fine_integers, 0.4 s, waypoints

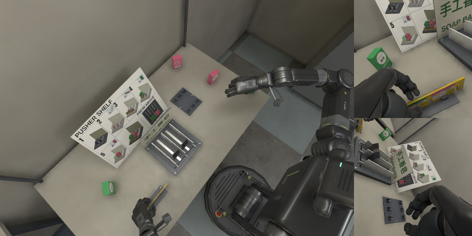R 496 -223 192, 43 5 -90, 54 79 30, 13, tips 15 33 124, 24 61 125, 6 61 125, -10 41 66, -22 39 59. L 463 400 55, 0 -31 -95, -100 0 0, 18, tips 15 -30 124, 24 -64 126, 6 -63 125, -10 -40 66, -21 -39 59. Base. Camera 405 287 995, 24 -28 -93, -76 -65 0
49606,-22250,19191,8711,25870,2645,1270,1489,3306,12449,2385,6081,12487,584,6071,12539,-1009,4051,6555,-2164,3901,5948,46336,39994,5529,20515,-20532,3189,1829,1515,-3027,12435,2366,-6369,12580,628,-6344,12531,-976,-4024,6602,-2124,-3884,5924,0,0,0

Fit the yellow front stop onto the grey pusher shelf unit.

49615,-22249,19209,8563,25887,2594,1280,1454,3260,12418,2337,6167,12491,582,6078,12537,-1014,4062,6416,-2140,3897,5953,46309,39911,4856,20577,-20389,3172,1770,1515,-3017,12440,2389,-6311,12579,626,-6324,12539,-988,-4059,6650,-2077,-3884,5999,55,-14,1
